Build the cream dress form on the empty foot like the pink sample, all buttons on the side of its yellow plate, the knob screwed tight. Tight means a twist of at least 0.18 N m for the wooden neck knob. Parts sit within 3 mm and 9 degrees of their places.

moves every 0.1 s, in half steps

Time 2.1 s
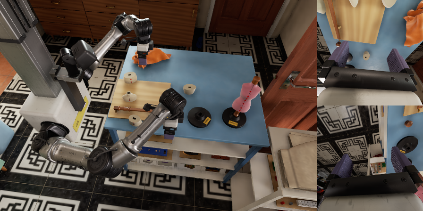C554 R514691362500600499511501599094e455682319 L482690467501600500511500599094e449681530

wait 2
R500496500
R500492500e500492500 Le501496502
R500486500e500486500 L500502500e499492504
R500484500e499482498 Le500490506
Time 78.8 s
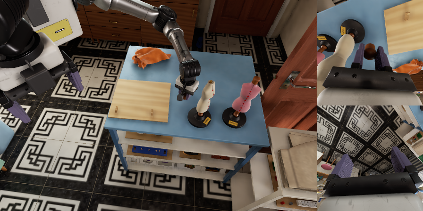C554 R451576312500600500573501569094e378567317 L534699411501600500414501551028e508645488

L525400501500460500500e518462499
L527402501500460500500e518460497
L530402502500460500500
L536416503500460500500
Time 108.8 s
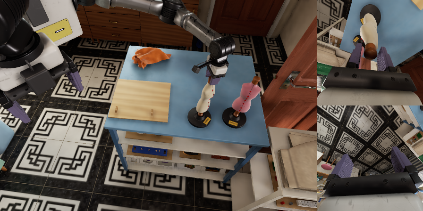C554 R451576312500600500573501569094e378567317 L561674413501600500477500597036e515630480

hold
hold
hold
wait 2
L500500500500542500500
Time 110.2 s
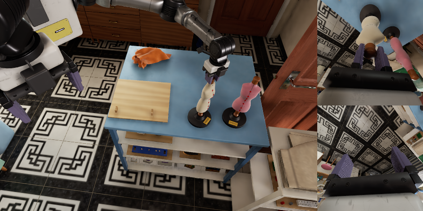C554 R451576312500600500573501569094e378567317 L561674413500600499593500536028e515627481

L500500500500608500500
L500500500500608500500
L500500500500608500500
L500500500500608500500e502488501
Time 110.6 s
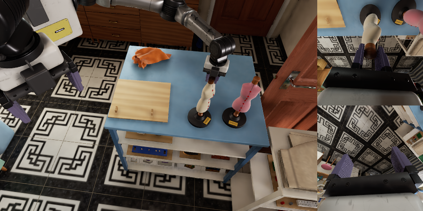C554 R451576312500600500573501569094e378567317 L562674413499600499592501461028e516626481

L500500500500608500500e502488501
L502500499500608500500e502490501
L500500500500604500500
L500500500499586498500
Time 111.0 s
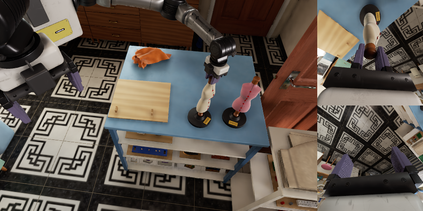C554 R451577311500600500573501569094e378567317 L562674413499600500540501409029e516624481

L500500500500564500500
L500500500500546500500
L499500498500536500500
L498500501500528500500
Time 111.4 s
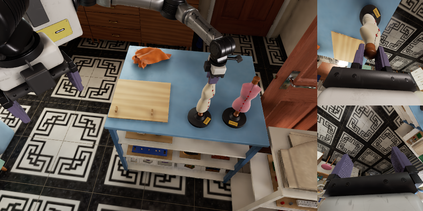C554 R451576312500600500573501569094e378567317 L562674413499600501506501400029e516624481

L500500500500522500500
L500500500500514500500
hold
hold
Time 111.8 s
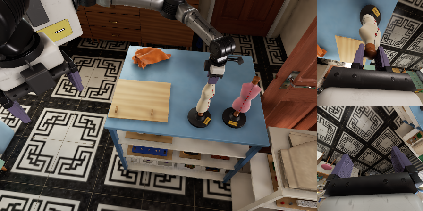C554 R451576312500600500573501569094e378567317 L562674413499600501496501400028e516624481

L500500500500502500514
hold
hold
hold
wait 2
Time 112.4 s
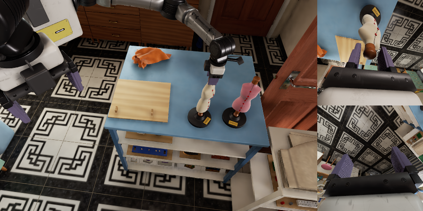C554 R451576312500600500573501569094e378567317 L562674413499600501495501400042e516624481

L500496500500500500540
L499474498500500500540
L496450499500500500540
L476434502500500500534
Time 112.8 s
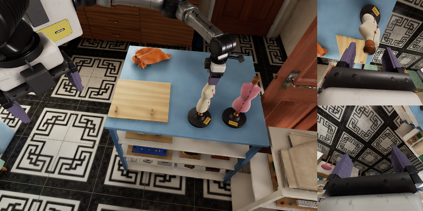C554 R451576312500600500573501569094e378567317 L561669413499600501495501400069e517622481

L448436508
L421454513
L407472515e494486554
L417486515
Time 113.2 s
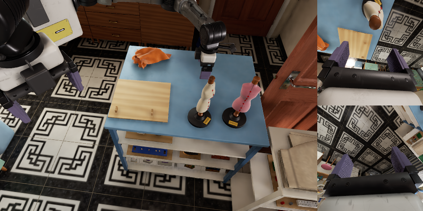C554 R451576312500600500573501569094e378567317 L547659415500600501495501400094e516619490

L441492510
L470496504
hold
hold
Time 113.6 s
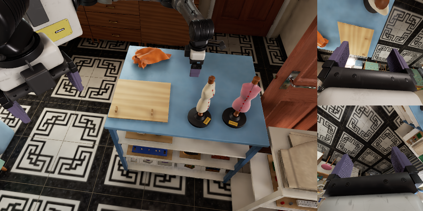C554 R451576312500600500573501569094e378567317 L539658416500600501495501400094e516618494

hold
hold
hold
hold
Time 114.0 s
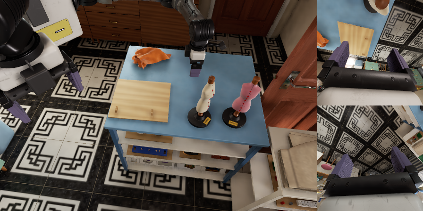C554 R451576312500600500573501569094e378567317 L539658416499600501495501400094e516618494

hold
hold
hold
hold
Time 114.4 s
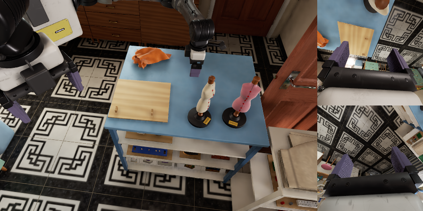C554 R451576312500600500573501569094e378567317 L539658416499600501495501400094e516618494

done
